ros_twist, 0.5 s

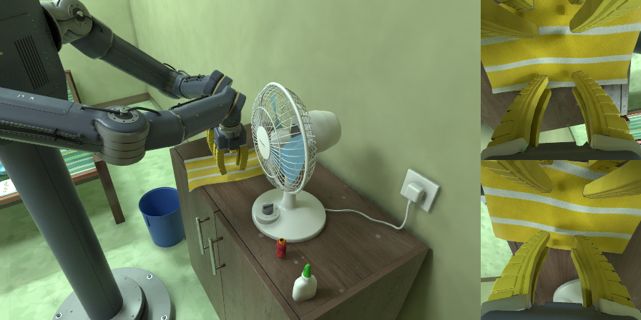R 525 265 835, -4 5 -100, 79 61 0, 41. L 462 347 834, 4 -5 -100, -79 -61 0, 41. Camera 868 -526 1485, -30 76 -58, 94 34 -3

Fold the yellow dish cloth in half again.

right_twist: {linear: {x: 0.005, y: 0.001, z: -0.022}, angular: {x: 0.00, y: 0.00, z: -0.02}}
right_gripper: {position: 0.040}
left_twist: {linear: {x: 0.006, y: 0.004, z: -0.021}, angular: {x: 0.00, y: 0.00, z: -0.03}}
left_gripper: {position: 0.040}
